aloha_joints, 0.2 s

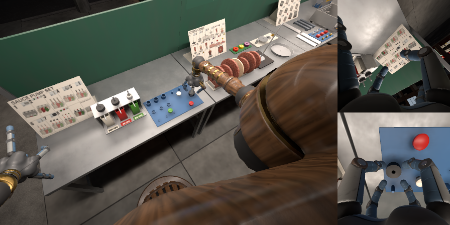R joints 65 51 -84 64 52 -78 -46, 670 -566 855, 0 0 -100, 68 73 0, 70, tips 0 -45 179, 45 0 179, 0 44 179, -45 0 179. L joints 100 77 -125 133 9 -46 -23, 570 439 1082, 75 2 -66, -3 100 0, 57, tips 0 39 179, 146 0 158, 0 -38 179, -145 0 158. Torso joints 544. Base. Camera 94 -32 1773, 45 -25 -86, -48 -88 0
[1.749, 1.337, -2.181, 2.324, 0.165, -0.802, -0.394, 0.29, 0.000, 0.039, 0.179, 0.146, 0.000, 0.158, 0.000, -0.038, 0.179, -0.145, 0.000, 0.158, 1.132, 0.893, -1.460, 1.121, 0.912, -1.370, -0.803, 0.36, 0.000, -0.045, 0.179, 0.045, 0.000, 0.179, 0.000, 0.044, 0.179, -0.045, 0.000, 0.179, 0.544, 0.000, 0.000, 0.000]

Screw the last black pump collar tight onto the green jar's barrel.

[1.749, 1.337, -2.181, 2.324, 0.165, -0.802, -0.394, 0.30, 0.000, 0.039, 0.179, 0.146, 0.000, 0.158, 0.000, -0.039, 0.179, -0.146, 0.000, 0.158, 1.111, 0.880, -1.457, 1.072, 0.906, -1.336, -0.830, 0.31, 0.000, -0.041, 0.179, 0.040, 0.000, 0.179, 0.000, 0.039, 0.179, -0.040, 0.000, 0.179, 0.544, 0.000, 0.000, 0.000]
